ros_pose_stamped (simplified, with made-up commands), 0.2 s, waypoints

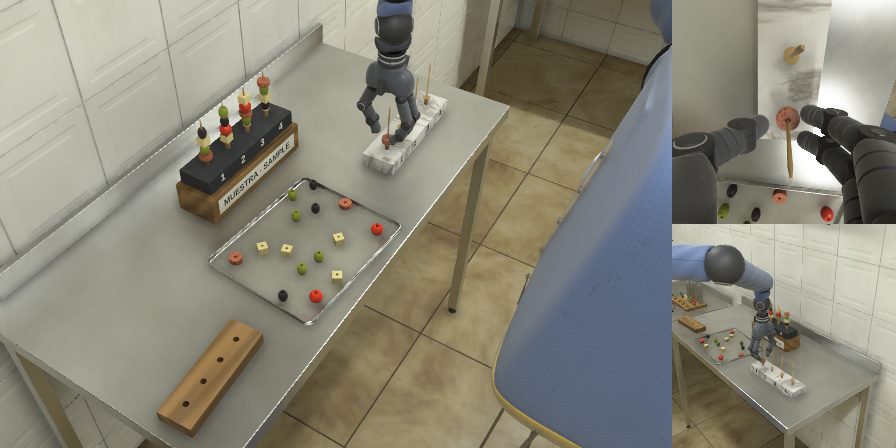R 689 -452 93, 0 0 -100, -100 -7 0, 30, tips 0 -27 177, 15 26 179, -15 25 178. Base. Camera 46 667 1070, 41 -58 -71, -82 -58 0
pose: {position: {x: 0.6887, y: -0.4524, z: 0.0934}, orientation: {x: -0.732, y: 0.682, z: -0.002, w: 0.001}}
gripper: {position: 0.0304}
thumb: {thumb_x: 0.0000, thumb_y: -0.0272, thumb_z: 0.1769}
index: {index_x: 0.0152, index_y: 0.0261, index_z: 0.1786}
middle: {middle_x: -0.0152, middle_y: 0.0254, middle_z: 0.1783}
base: {forward: 0.0000, left: 0.0000, turn_left: 0.000}

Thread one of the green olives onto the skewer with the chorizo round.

pose: {position: {x: 0.6882, y: -0.4521, z: 0.1371}, orientation: {x: -0.732, y: 0.682, z: 0.001, w: -0.002}}
gripper: {position: 0.0306}
index: {index_x: 0.0152, index_y: 0.0262, index_z: 0.1785}
middle: {middle_x: -0.0152, middle_y: 0.0250, middle_z: 0.1782}
base: {forward: 0.0000, left: 0.0000, turn_left: 0.001}
